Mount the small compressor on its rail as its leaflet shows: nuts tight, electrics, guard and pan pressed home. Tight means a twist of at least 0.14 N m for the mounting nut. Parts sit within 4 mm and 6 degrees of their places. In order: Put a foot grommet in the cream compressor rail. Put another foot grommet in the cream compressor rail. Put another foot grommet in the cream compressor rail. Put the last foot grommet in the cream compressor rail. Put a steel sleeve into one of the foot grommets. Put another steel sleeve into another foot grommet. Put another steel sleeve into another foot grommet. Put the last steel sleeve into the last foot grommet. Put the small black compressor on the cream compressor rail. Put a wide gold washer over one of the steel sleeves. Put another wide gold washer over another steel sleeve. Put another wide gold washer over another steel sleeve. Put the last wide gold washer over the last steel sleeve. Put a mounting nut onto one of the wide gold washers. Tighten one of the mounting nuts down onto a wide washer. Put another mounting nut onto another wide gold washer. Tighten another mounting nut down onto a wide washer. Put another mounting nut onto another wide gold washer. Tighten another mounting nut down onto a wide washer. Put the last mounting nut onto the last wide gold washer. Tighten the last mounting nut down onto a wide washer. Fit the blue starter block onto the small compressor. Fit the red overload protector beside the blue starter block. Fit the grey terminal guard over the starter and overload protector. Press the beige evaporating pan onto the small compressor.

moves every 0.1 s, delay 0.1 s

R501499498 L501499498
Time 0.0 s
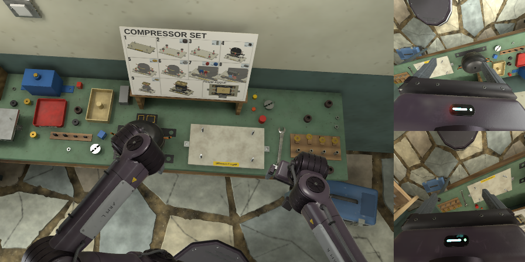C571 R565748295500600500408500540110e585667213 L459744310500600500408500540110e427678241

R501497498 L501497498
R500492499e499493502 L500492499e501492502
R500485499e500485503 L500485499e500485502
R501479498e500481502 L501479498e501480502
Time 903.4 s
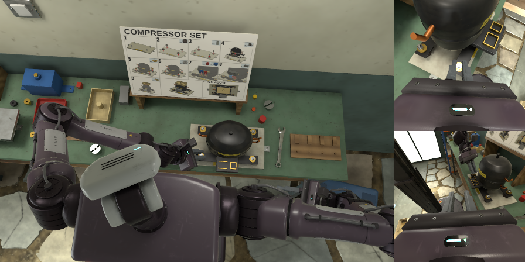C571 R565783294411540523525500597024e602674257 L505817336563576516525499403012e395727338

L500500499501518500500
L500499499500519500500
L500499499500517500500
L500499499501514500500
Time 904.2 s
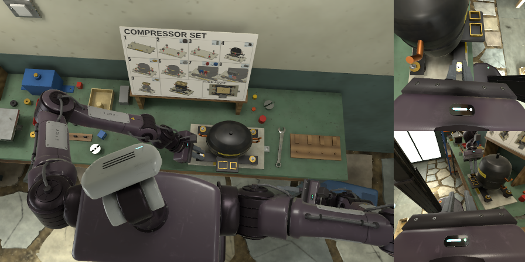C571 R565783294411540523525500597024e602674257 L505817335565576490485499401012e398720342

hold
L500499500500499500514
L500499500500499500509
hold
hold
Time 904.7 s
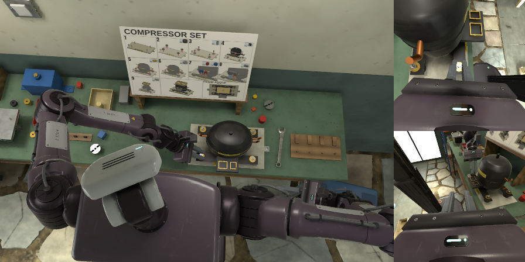C571 R565783294411540523525500597024e602674257 L505817335565576490485499401025e398720342

L499500499500497500500
L499500499500492500500
L499499500500488499500
L498499500500484500500
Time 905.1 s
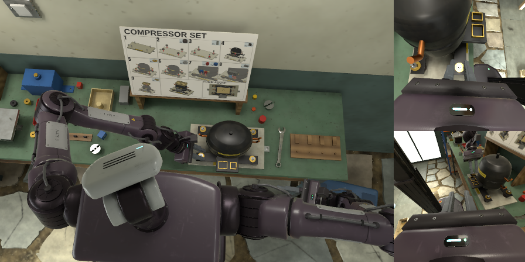C571 R565783294411540523525500597024e602674257 L506817335565576495494499400021e397722340

L498499499501482500500
L499499500501481500500
L500500501500481500500
L499500501500482500500
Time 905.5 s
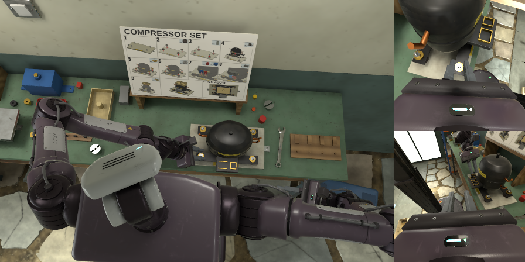C571 R565783294411540523525500597024e602674257 L505817336564576512518500402021e394726338

L498500500500482500500
L498499500501481500500
L499499500501481500500
L499499500500482500500
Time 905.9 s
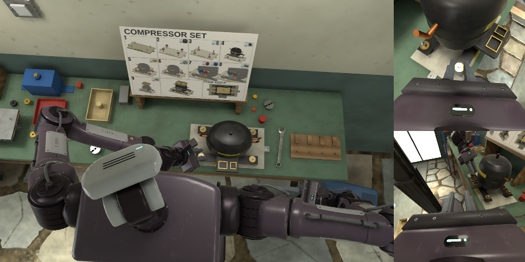C571 R565783294411540523525500597024e602674257 L505817336557576532549500413021e395734333

L499500500500482500500
L498500500501482500500
L498499500501482500500
L498499499500481500500
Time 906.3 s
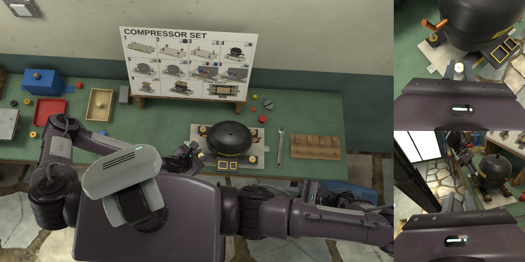C571 R565783294411540523525500597024e602674257 L505817337546576546571500430021e399740330

L498500499500481500500
L498500500501482500500
L499499500501482500500
L499499500500481500500
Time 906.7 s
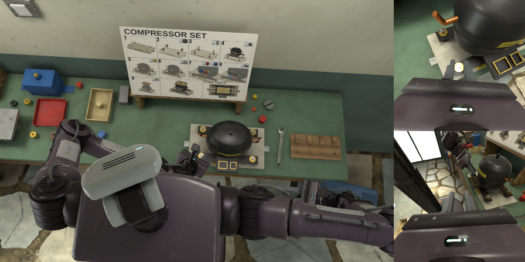C571 R565783294411540523525500597024e602674257 L504817337531576558588500453021e407745328

L498499500500481500500
L497500499501482500500
L498499499501482500500
L498499499500482500500
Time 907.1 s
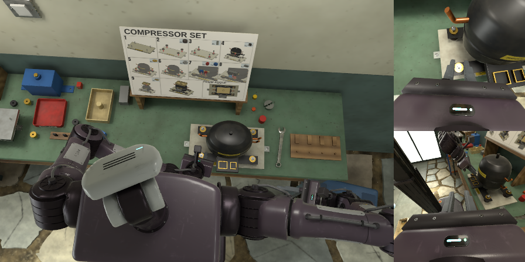C571 R565783294411540523525500597024e602674257 L504817337513575564598500480021e416749325

L498499500500482500500
L498500499500482500500
L498499499500483500500
L498499498500485500500
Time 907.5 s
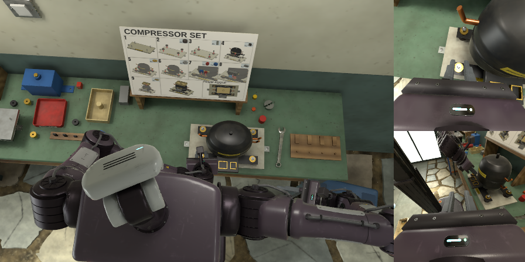C571 R565783294411540523525500597024e602674257 L503817337495576565600500508021e423752321

L498499499501490500500
hold
hold
L499499499500500500500
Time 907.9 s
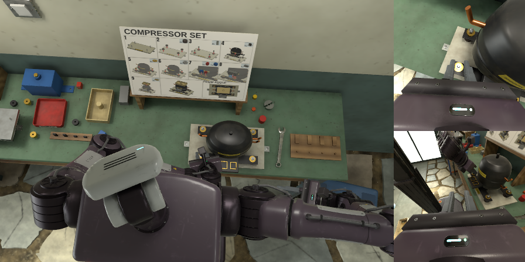C571 R565783294411540523525500597024e602674257 L503817337487575564598500520021e426753320

L499499499500500500479
hold
hold
hold
hold
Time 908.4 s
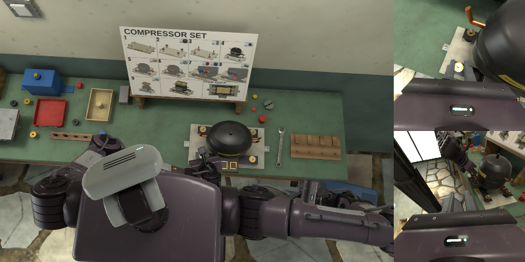C571 R565783294411540523525500597024e602674257 L503817337487575564598500520017e426753320

hold
hold
hold
L500500499500503500500
L501500500500508500500
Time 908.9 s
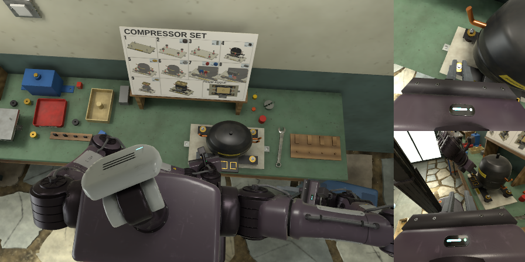C571 R565783294411540523525500597024e602674257 L503817337487575564598500520012e425753320

L501500500500513500500
L501500500500516500500
L501500500500518499500
L501500499500519499500
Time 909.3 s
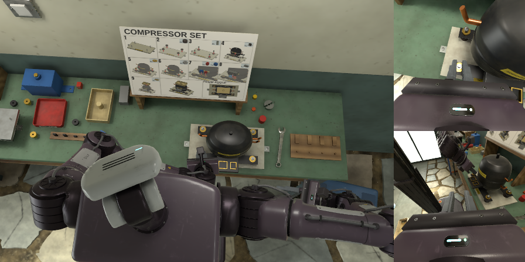C571 R565783294411540523525500597024e602674257 L503817337498575566600501503012e421751323

L501500499500519500500
L501500499500519500500
L501500499500519500500
L501500499500518500500e482494503
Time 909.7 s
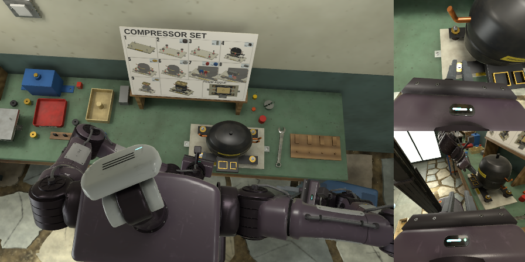C571 R565783294411540523525500597024e602674257 L504817337519576563595500470012e411746328

L501500499500518500500
L501500499500519500500
L501500499500519500500
L501500499500518500500
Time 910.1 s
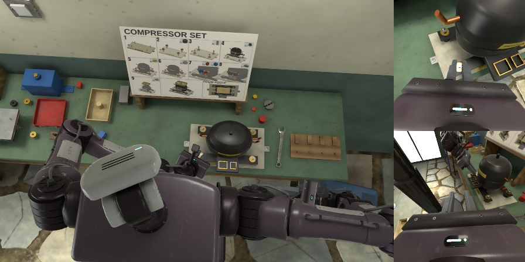C571 R565783294411540523525500597024e602674257 L504817337537576554583500444012e402742330

L501500499500518500500
L500500499500518500500
L500500499500518500500
L500500499500518500500
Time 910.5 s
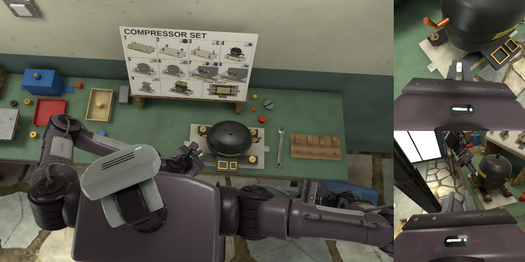C571 R565783294411540523525500597024e602674257 L505817336550576541564500423012e397736332

L500500499500518500500
L500500499500518500500
L500500499500518499500
L500500499500518499500
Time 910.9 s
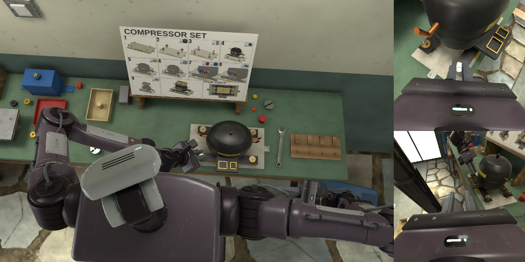C571 R565783294411540523525500597024e602674257 L505817336560576525539500408012e394730335

L500500499500518500500
L500500499500518500500
L500500499500518500500
L500500499501518500500
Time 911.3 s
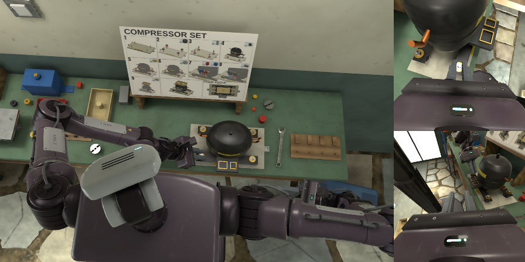C571 R565783294411540523525500597024e602674257 L505817335565576507511499401012e395724339

L500500499501517500500
L500500500501514500500
L499500500500509500500
hold
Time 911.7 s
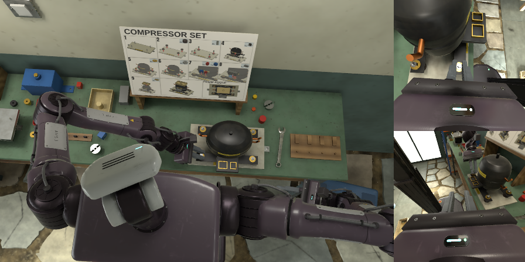C571 R565783294411540523525500597024e602674257 L505817335565576491487499401012e398721341

hold
L500500501501500500500
hold
hold
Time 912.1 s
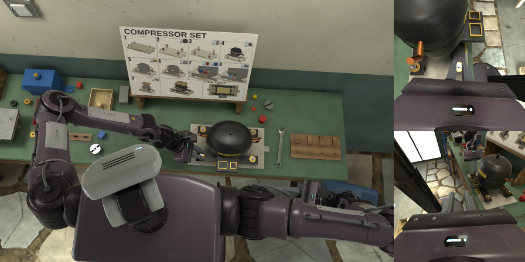C571 R565783294411540523525500597024e602674257 L505817335564576489485499401012e398721342

L500500501501499500515
L500500501501499500509
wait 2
L499500499500500499500
hold
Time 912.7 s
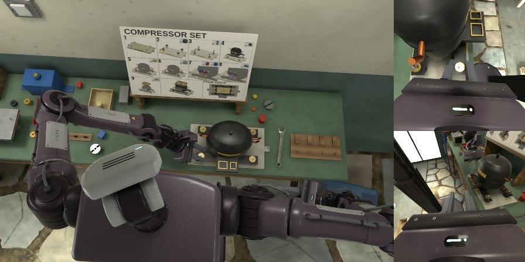C571 R565783294411540523525500597024e602674257 L505817335565576490485500401021e398721341

L499499499500497500500
L500499499500492500500
L499499499500488500500
L499500499501484500500
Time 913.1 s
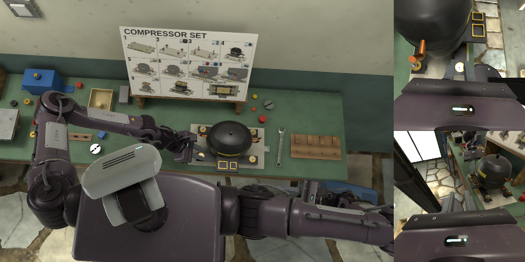C571 R565783294411540523525500597024e602674257 L505817335565576495494499400021e396723340

L499499500501482500500
L499499500500481500500
L499499501500481500500
L499500500500482500500
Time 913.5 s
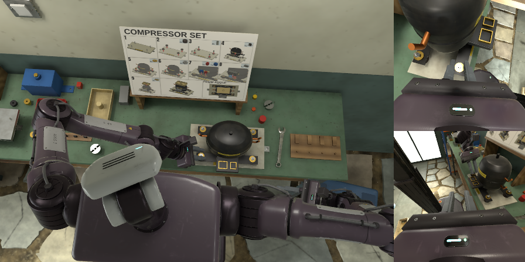C571 R565783294411540523525500597024e602674257 L505817336564576514521499402021e394728337

L499500500501482500500
L499499500501481500500
L498499500500481500500
L498500500500482500500
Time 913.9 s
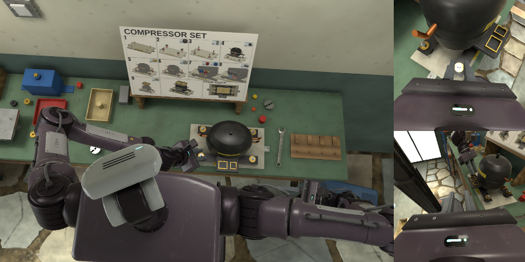C571 R565783294411540523525500597024e602674257 L505817336557576531548500413021e395735333

L499500500501482500500
L499499500501481500500
L498500500500481500500
L498500500500482499500
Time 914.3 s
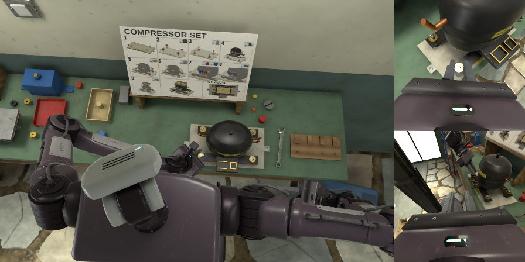C571 R565783294411540523525500597024e602674257 L505817337547576545569500427021e398739331

L498499500501482500500
L498499500501482500500
L498499499500481500500
L498500499500481500500
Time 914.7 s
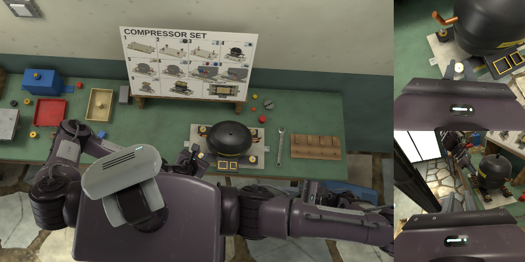C571 R565783294411540523525500597024e602674257 L504817337531576558588500453021e407745328

L499499500501482500500
L498499500501482500500
L498499499500481500500
L498500499500481500500
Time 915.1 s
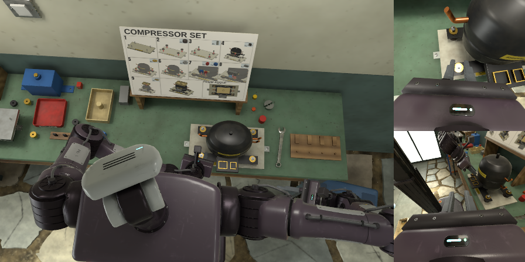C571 R565783294411540523525500597024e602674257 L504817337513576564598500480021e416749325

L498500500500482500500
L498499499500482500500
L498499499500483500500
L498499499500486500500
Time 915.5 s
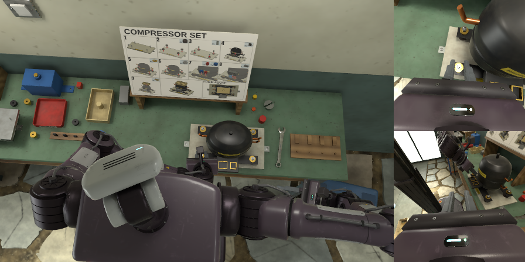C571 R565783294411540523525500597024e602674257 L503817337495576565600500508021e424752321

L498499499501491500500
L499499499501496500500
L499500499
hold
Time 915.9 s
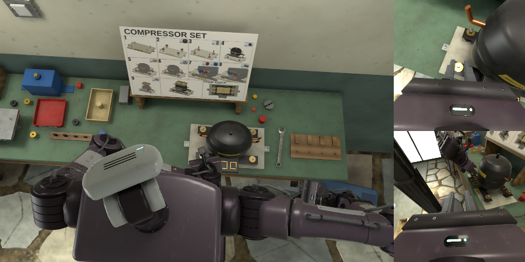C571 R565783294411540523525500597024e602674257 L503817337487575564598500520021e426753320

L499499499500500500479
hold
hold
hold
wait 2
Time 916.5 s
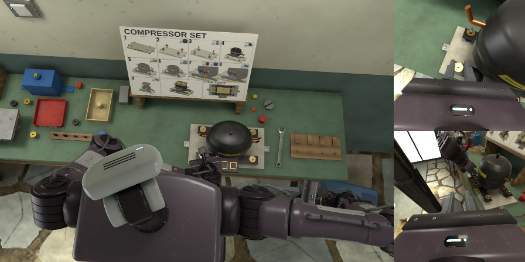C571 R565783294411540523525500597024e602674257 L503817337487575564598500520021e426753320

hold
hold
hold
hold
L501499500500503500500
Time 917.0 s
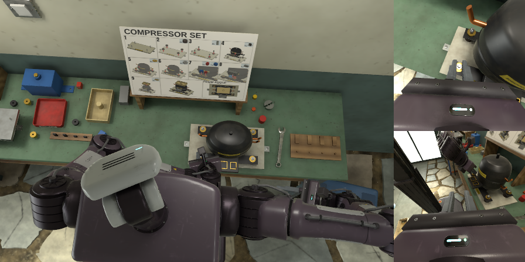C571 R565783294411540523525500597024e602674257 L503817337486575564598501520012e426753320

L501499500500508500500
L501499500500513499500
L501499500500517499500
L502499500500518500500
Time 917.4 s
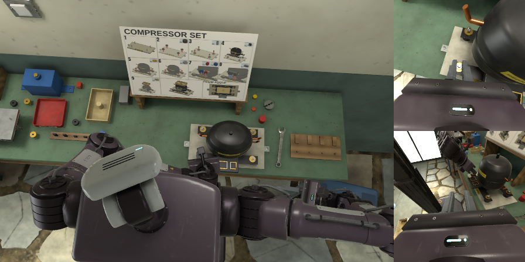C571 R565783294411540523525500597024e602674257 L503817337496576565600500506012e421751323

L502499500500519500500
L502499499500519500500
L501499499500519500500
L501499499500519499500
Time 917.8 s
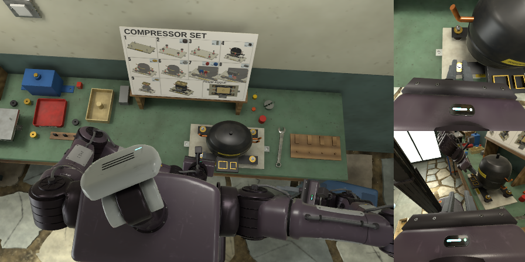C571 R565783294411540523525500597024e602674257 L504817337514576564597501478012e413747327

L501499499500519499500e481493504
L501499499500518500500
L501499499500518500500
L501499499500519500500
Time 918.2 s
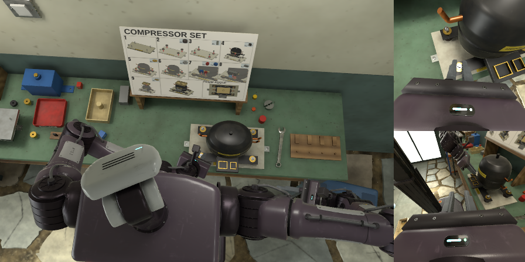C571 R565783294411540523525500597024e602674257 L504817337532576557587500451012e404744328

L501499499500519500500
L501499499500518500500
L501499499500518500500
L501499499500518499500
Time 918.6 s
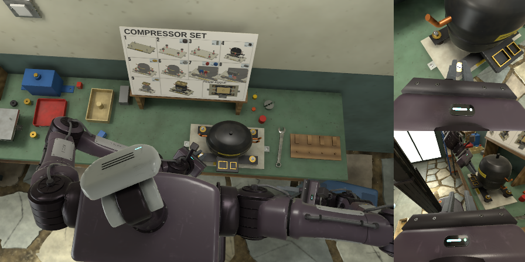C571 R565783294411540523525500597024e602674257 L505817336545576547572500430012e399740330

L501499499500518499500
L501499499500518500500
L501499499500519500500
L501499499500518499500
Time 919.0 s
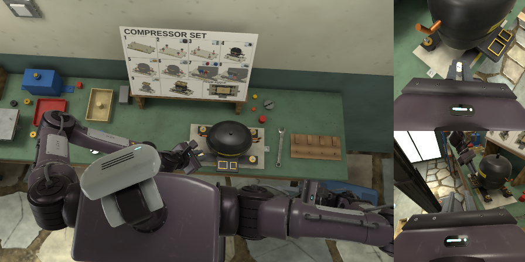C571 R565783294411540523525500597024e602674257 L505817336558576529545500411012e394732334

L500499499500518499500
L500499499501518500500
L500499499501518500500
L500499499500518500500
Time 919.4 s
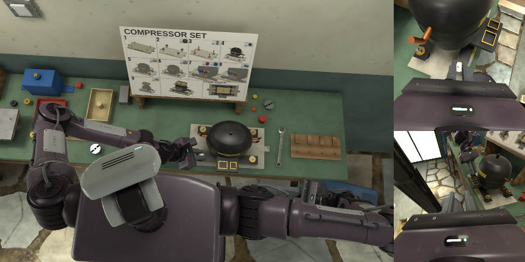C571 R565783294411540523525500597024e602674257 L505817335564576511518499402012e394727337

L500499499500518499500
L500499499500517499500
L500499499501514500500
L500499500501509500500
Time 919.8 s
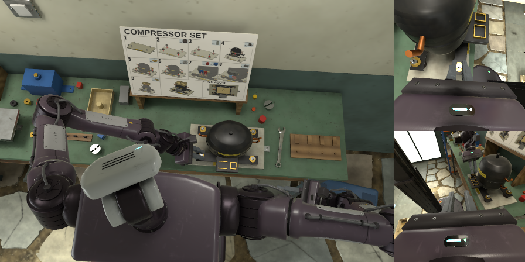C571 R565783294411540523525500597024e602674257 L505817335565576493491499400012e397722341

hold
hold
hold
hold
L500499500500500500515
